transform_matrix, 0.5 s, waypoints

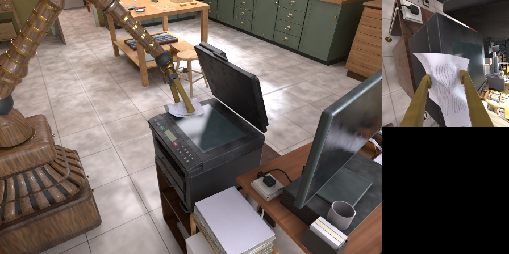R 858 -424 816, 2 -71 -70, 2 -70 71, 101. Camera 311 -1480 1585, 38 71 -59, 87 -49 -3
matrix: 1.000 0.019 0.016 0.858 0.025 -0.704 -0.710 -0.424 -0.003 0.710 -0.704 0.816; gripper: 0.101

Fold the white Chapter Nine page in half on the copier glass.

matrix: 1.000 0.017 0.017 0.857 0.024 -0.709 -0.705 -0.431 0.000 0.705 -0.709 0.808; gripper: 0.117
